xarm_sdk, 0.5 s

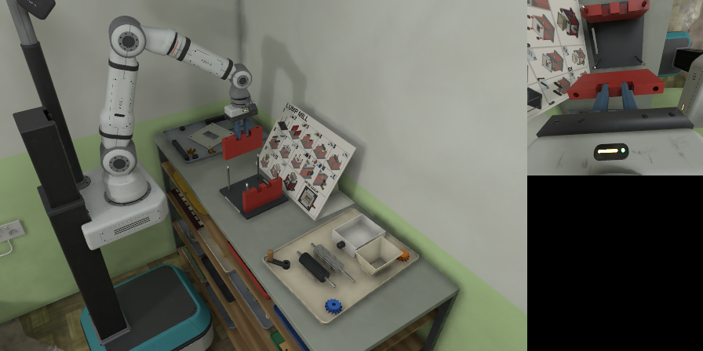R 482 -115 239, 1 0 -100, -100 -1 -1, 22. Base. Camera -183 -1237 1018, 45 66 -60, 83 -56 0
arm.set_servo_cartesian([481.9, -115.0, 239.3, -179.6, -0.1, -89.3])
arm.set_gripper_position(169)
base.move(0.0, 0.0, 0.0)

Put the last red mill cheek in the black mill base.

arm.set_servo_cartesian([470.6, -130.7, 231.3, -180.3, -0.2, -89.5])
arm.set_gripper_position(0)
